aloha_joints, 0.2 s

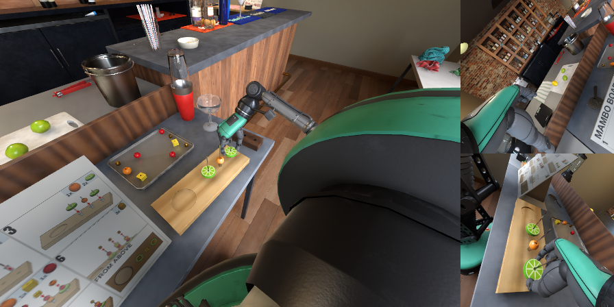R joints 4 55 5 98 91 -90 -66, 382 -356 59, -7 1 -100, 26 97 -1, 26, tips 16 19 124, 15 74 126, 6 45 62, -10 42 56, -22 41 51. L joints 84 121 -39 123 115 -67 -7, 320 422 454, 35 10 -93, -91 28 -31, 96, tips 15 12 123, 21 -106 124, 4 -106 125, -13 -107 122, -28 -104 102. Torso joints 332. Base. Head -43 46. Camera 78 -55 508, 48 -47 -74, -68 -73 3
[1.459, 2.116, -0.677, 2.139, 2.007, -1.163, -0.121, 1.00, 0.015, 0.012, 0.123, 0.021, -0.106, 0.124, 0.004, -0.106, 0.125, -0.013, -0.107, 0.122, -0.028, -0.104, 0.102, 0.076, 0.965, 0.082, 1.719, 1.595, -1.576, -1.150, 0.27, 0.016, 0.019, 0.124, 0.015, 0.074, 0.126, 0.006, 0.045, 0.062, -0.010, 0.042, 0.056, -0.022, 0.041, 0.051, 0.332, 0.000, 0.000, 0.000, -0.746, 0.798]

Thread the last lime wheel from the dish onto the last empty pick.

[1.458, 2.115, -0.677, 2.139, 2.006, -1.163, -0.120, 1.00, 0.015, 0.012, 0.123, 0.021, -0.106, 0.124, 0.004, -0.106, 0.125, -0.013, -0.107, 0.122, -0.028, -0.104, 0.102, 0.077, 0.965, 0.081, 1.716, 1.595, -1.576, -1.152, 0.11, 0.016, 0.029, 0.123, 0.016, 0.064, 0.124, 0.006, 0.045, 0.062, -0.011, 0.042, 0.057, -0.021, 0.041, 0.051, 0.332, 0.000, 0.000, 0.000, -0.746, 0.798]
